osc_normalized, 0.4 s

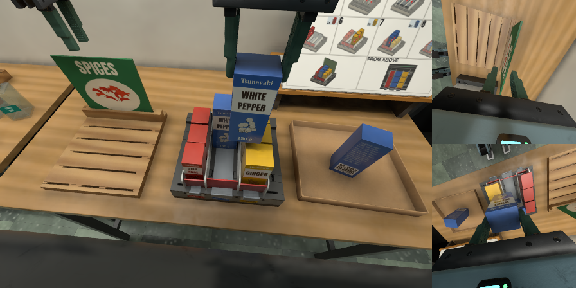R 422 -30 1136, 0 0 -100, 7 100 0, 59. L 574 333 1088, 0 0 -100, 100 0 0, 28. Base. Camera 195 6 1276, 58 5 -81, 8 -100 0

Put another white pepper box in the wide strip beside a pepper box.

[0.005, 0.179, -0.019, 0.006, 0.007, 0.084, 0.04, 0.000, 0.000, 0.000, 0.000, 0.000, 0.000, 0.49, 0.000, 0.000, 0.000]
